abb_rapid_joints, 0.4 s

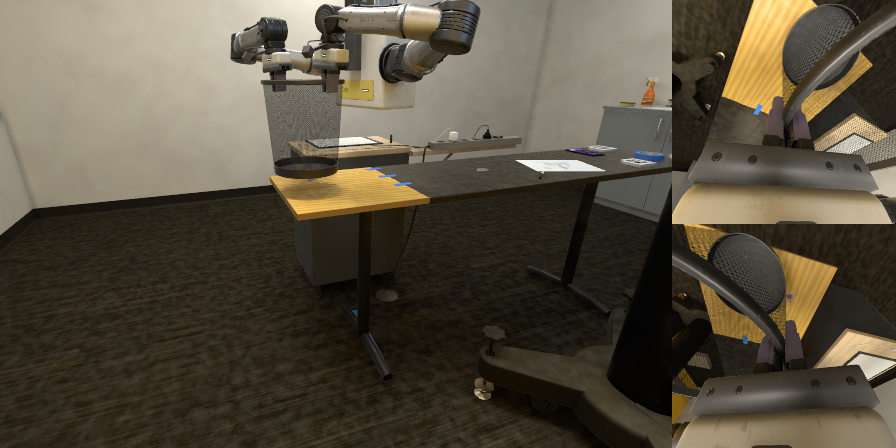R joints 99 19 -84 108 102 -91 82, 423 13 1075, -1 7 -100, 16 -98 -8, 8. L joints 109 63 -93 130 107 -91 74, 381 255 1077, 1 -8 -100, 12 -99 8, 6. Torso joints 290. Base. Camera 1018 1200 1111, -53 -76 -37, -82 57 -1
T_ROB_R: MoveAbsJ [99.4,18.7,-84.3,108.3,102.0,-91.1,81.7], vmax, fine, tool0;
T_ROB_R: g_MoveTo 7.7;
T_ROB_L: MoveAbsJ [109.4,63.0,-93.2,129.8,107.0,-90.8,74.5], vmax, fine, tool0;
T_ROB_L: g_MoveTo 6.5;
Set_torso [290.2];
Set_base [0.0,0.0,0.0];

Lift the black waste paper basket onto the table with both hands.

T_ROB_R: MoveAbsJ [99.6,19.2,-84.4,108.4,102.2,-91.7,81.4], vmax, fine, tool0;
T_ROB_R: g_MoveTo 0.0;
T_ROB_L: MoveAbsJ [109.6,63.2,-93.3,129.6,106.7,-91.2,75.8], vmax, fine, tool0;
T_ROB_L: g_MoveTo 0.5;
Set_base [-82.0,22.6,-0.8];
